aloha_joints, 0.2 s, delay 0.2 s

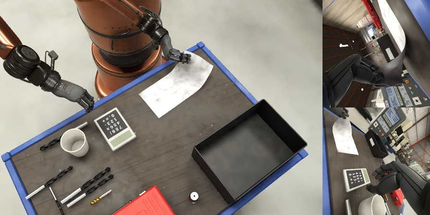R joints 63 52 59 95 -32 30 -54, 538 -272 150, 12 12 -99, 68 72 17, 28, tips 13 19 105, 18 59 105, 3 60 105, -10 60 102. L joints -71 100 -45 126 59 -61 -30, 475 114 90, 62 74 -26, -78 55 -29, 0, tips 12 -30 105, 18 -41 105, 2 -42 106, -10 -38 102. Torso joints 134. Camera 1000 -200 930, -41 17 -90, 38 92 0
[-1.232, 1.743, -0.794, 2.207, 1.032, -1.061, -0.524, 0.00, 0.012, -0.030, 0.105, 0.018, -0.041, 0.105, 0.002, -0.042, 0.106, -0.010, -0.038, 0.102, 1.097, 0.904, 1.032, 1.666, -0.556, 0.532, -0.937, 0.34, 0.013, 0.019, 0.105, 0.018, 0.059, 0.105, 0.003, 0.060, 0.105, -0.010, 0.060, 0.102, 0.134]

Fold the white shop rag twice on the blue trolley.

[-1.268, 1.801, -0.801, 2.213, 0.929, -1.199, -0.651, 0.00, 0.018, -0.071, 0.079, 0.015, -0.017, 0.090, 0.005, -0.030, 0.099, -0.010, -0.038, 0.102, 1.099, 0.902, 1.034, 1.667, -0.554, 0.533, -0.937, 0.35, 0.013, 0.019, 0.105, 0.018, 0.059, 0.105, 0.004, 0.059, 0.105, -0.010, 0.060, 0.102, 0.133]
